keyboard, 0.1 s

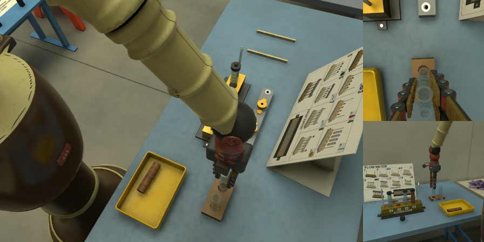R 67 727 263, 1 100 0, 90 -1 -44, 23. Camera 1668, -6 86 52, 100 7 0

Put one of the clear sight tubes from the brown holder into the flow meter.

> d3 r18 w8 x6
